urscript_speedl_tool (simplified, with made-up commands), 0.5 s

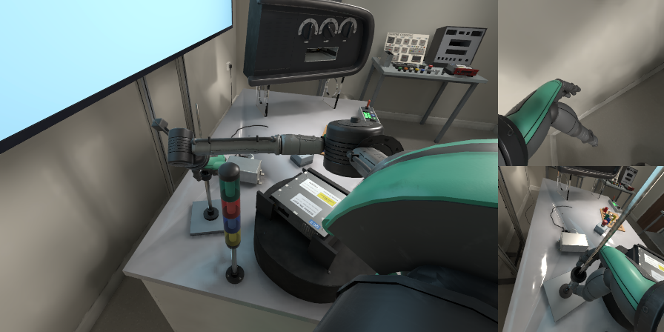R -119 440 494, -23 95 20, 65 0 76, 34, tips 15 25 124, 24 74 125, 6 74 125, -10 42 56, -22 42 51. L -497 465 48, 1 100 -1, 97 -1 -23, 96, tips 15 12 123, 21 -106 124, 4 -106 125, -13 -107 122, -28 -104 102. Base. Head -42 38. Camera 1412, 2 64 77, 100 -3 0

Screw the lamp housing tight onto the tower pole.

right: speedl(in_tool([0.000, 0.000, 0.000, 0.01, 0.00, -0.03]), a=5)
right: rq_move(150)
right: set_thumb([0.000, -0.007, 0.000])
right: set_index([0.000, 0.000, 0.000])
right: set_middle([0.000, 0.002, 0.000])
right: set_ring([0.001, -0.004, 0.005])
right: set_little([0.000, 0.000, 0.000])
left: speedl(in_tool([0.000, 0.000, 0.000, 0.00, 0.00, 0.00]), a=5)
left: rq_move(0)
left: set_thumb([0.000, 0.000, 0.000])
left: set_index([0.000, 0.000, 0.000])
left: set_middle([0.000, 0.000, 0.000])
left: set_ring([0.000, 0.000, 0.000])
left: set_little([0.000, 0.000, 0.000])
set_base([0.000, 0.000, 0.000])
set_head([0.00, 0.00])
